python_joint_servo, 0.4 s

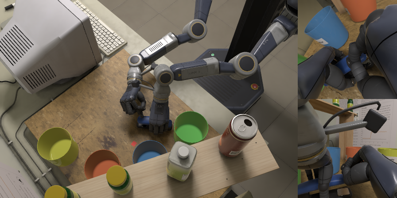R joints -23 68 67 35 33 -53 -61, 768 38 78, 32 79 -52, 77 10 63, 0, tips 31 55 82, 19 38 121, 6 43 75, -10 40 66, -22 39 60. L joints -6 83 -70 26 33 -78 77, 734 81 15, 5 -4 -100, -75 -66 -2, 40, tips 15 -19 125, 21 -73 125, 4 -73 125, -12 -71 122, -28 -72 109. Torso joints 405. Camera 1011 406 1077, -29 -36 -89, -73 68 -4
right.servo_j([-0.409, 1.190, 1.175, 0.612, 0.571, -0.917, -1.059])
right.gripper.move(0.000)
right.move_thumb(0.031, 0.055, 0.082)
right.move_index(0.019, 0.038, 0.121)
right.move_middle(0.006, 0.043, 0.075)
right.move_ring(-0.010, 0.040, 0.066)
right.move_little(-0.022, 0.039, 0.060)
left.servo_j([-0.111, 1.447, -1.218, 0.462, 0.577, -1.365, 1.338])
left.gripper.move(0.040)
left.move_thumb(0.015, -0.019, 0.125)
left.move_index(0.021, -0.073, 0.125)
left.move_middle(0.004, -0.073, 0.125)
left.move_ring(-0.012, -0.071, 0.122)
left.move_little(-0.028, -0.072, 0.109)
torso.move(0.405)

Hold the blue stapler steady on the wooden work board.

right.servo_j([-0.421, 1.193, 1.208, 0.629, 0.555, -0.933, -1.064])
right.move_thumb(0.022, 0.045, 0.082)
right.move_index(0.018, 0.048, 0.125)
left.servo_j([-0.110, 1.445, -1.220, 0.467, 0.575, -1.366, 1.342])
left.gripper.move(0.019)
left.move_thumb(0.015, -0.025, 0.123)
left.move_index(0.021, -0.065, 0.124)
left.move_middle(0.004, -0.068, 0.124)
left.move_ring(-0.012, -0.068, 0.122)
left.move_little(-0.028, -0.068, 0.109)
